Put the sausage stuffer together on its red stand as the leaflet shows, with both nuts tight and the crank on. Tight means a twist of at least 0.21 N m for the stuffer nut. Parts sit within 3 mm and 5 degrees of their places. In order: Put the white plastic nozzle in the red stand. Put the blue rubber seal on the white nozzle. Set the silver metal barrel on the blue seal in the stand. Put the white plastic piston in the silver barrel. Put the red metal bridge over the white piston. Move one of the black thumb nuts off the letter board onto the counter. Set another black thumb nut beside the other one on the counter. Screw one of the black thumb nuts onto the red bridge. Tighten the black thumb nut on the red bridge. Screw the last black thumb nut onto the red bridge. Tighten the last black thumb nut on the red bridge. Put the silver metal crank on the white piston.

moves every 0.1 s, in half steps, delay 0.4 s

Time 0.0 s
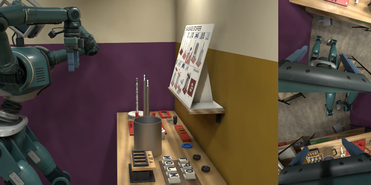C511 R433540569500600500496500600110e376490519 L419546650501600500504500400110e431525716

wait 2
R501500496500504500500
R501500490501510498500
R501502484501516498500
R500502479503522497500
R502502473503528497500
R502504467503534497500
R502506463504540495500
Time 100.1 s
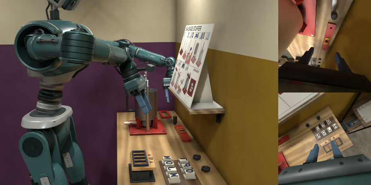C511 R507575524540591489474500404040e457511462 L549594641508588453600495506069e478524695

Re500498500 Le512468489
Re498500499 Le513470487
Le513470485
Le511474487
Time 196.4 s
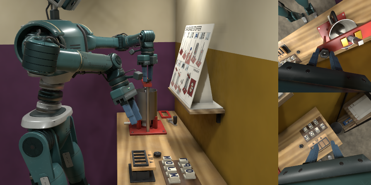C511 R497578505540591486466500406041e435516451 L512563628500600500561500579032e478518696

L500500500500500500497
L500500500500500500497
hold
L500500500500500500497
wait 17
L500500500500510500500
L500500500500540500500
L500500500500566500500
L500500500500576500500
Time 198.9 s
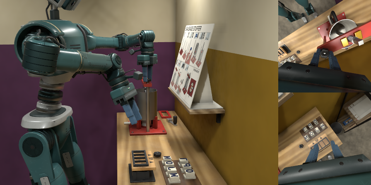C511 R497578505540591486466500406041e435516451 L512563628500600500562500579028e478518695

L500500500500578500500
L500500500500580500500
L500500500500580500500
L500500500500578500500
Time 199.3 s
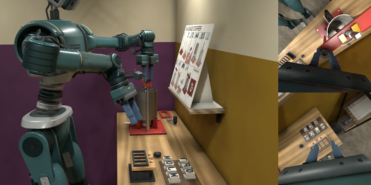C511 R497578505540591486466500406041e435516451 L512563628500600500580500559028e478518695

L500500500500578500500
L500500500500580500500
L500500500500580500500
L500500500500578500500
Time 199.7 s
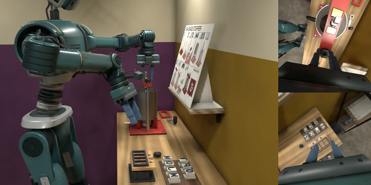C511 R497578505540591486466500406041e435516451 L511563628500600500600500504028e478519695

L500500500500578500500
L500500500500578500500
L500500500500578500500
L500500500500578500500
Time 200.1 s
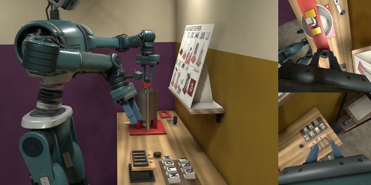C511 R497578505540591486466500406041e435516451 L511563628500600500584500446028e478519695

L500500500500580500500
L500500500500580500500
L500500500500578500500
L500500500500578500500
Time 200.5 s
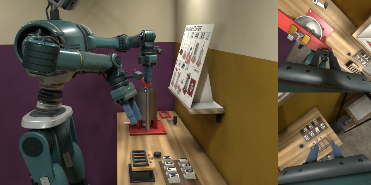C511 R497578505540591486466500406041e435516451 L511563629500600500533500406028e478520695

L500500500500578500500
L500500500500570500500
L500500500500540500500
hold
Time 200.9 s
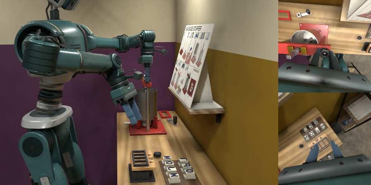C511 R497578505540591486466500406041e435516451 L511563629500600500474500403028e479520694

hold
L500500500500500500515
hold
hold
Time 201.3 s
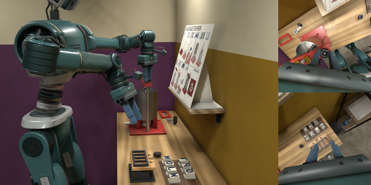C511 R497578505540591486466500406041e435516451 L511563629500600500439500421028e479520694

hold
hold
hold
hold
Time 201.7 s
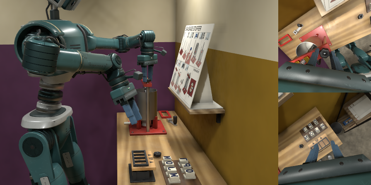C511 R497578505540591486466500406041e435516451 L511563629500600500439500421041e479520694

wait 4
L500500500500492500500
L500500500500470500500
L500500500500448500500
L500500500500440500500
L500500500500440500500
L500500500500438500500
